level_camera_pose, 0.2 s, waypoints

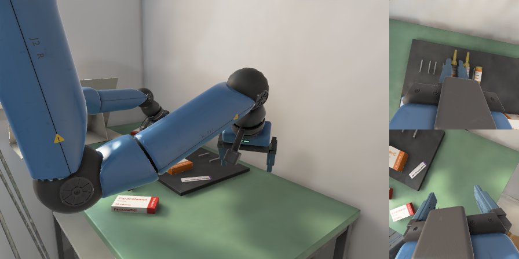R 127 260 636, 14 84 52, 96 0 -27, 94. L -84 370 1167, 47 80 38, 63 0 -78, 16. Base. Camera 405, 1 28 96, 100 -2 0
R532565409514584552596500473094 L479592542547580538563500422016 B500500500

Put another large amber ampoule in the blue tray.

L479592542546580538563500423011
